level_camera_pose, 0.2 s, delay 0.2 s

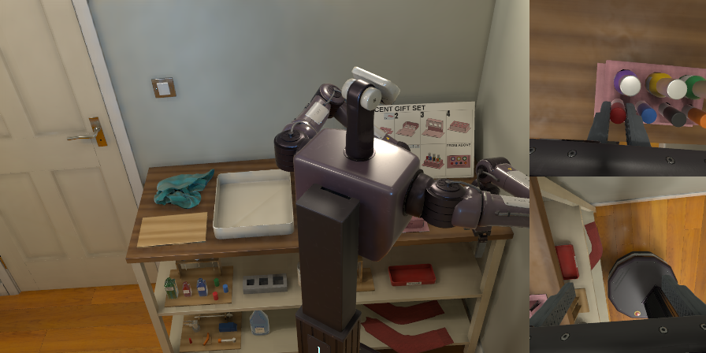R 555 1295 1205, 0 100 1, 0 1 -100, 110. L 330 1359 1436, 2 98 21, 100 -2 -2, 17. Base. Camera 1440, -5 63 78, 100 9 0
R639824551500600501500501400110 L582840609502598521600498498017 B500500500

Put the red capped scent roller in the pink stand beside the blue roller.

L582841609502598521600498498032
